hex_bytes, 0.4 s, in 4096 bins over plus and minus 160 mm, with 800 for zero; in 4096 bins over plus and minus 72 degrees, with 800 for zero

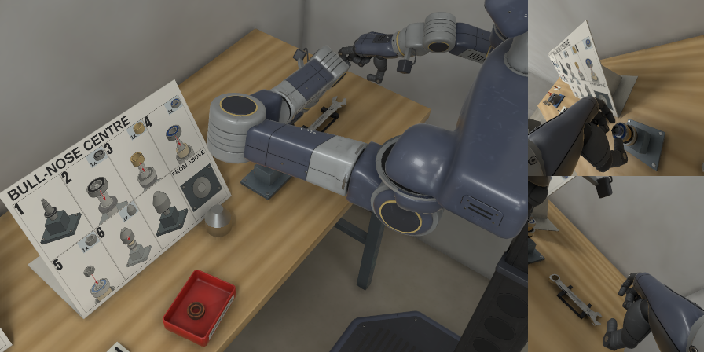R 225 925 1157, -21 96 18, -86 -27 44, 28, tips 16 17 107, 16 77 107, 6 43 74, -10 40 66, -21 39 60. L 12 961 952, 1 100 0, 98 -1 21, 16, tips 17 -25 107, 17 -69 108, 6 -43 74, -10 -40 66, -21 -39 59. Base. Camera 1077, 0 75 67, 100 0 0

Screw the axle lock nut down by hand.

7F87FE802800800800B558008008008008008008008008008008008008008008007FC81B8107FF80444FD49800800800800800800800800800800800800800800800800800800
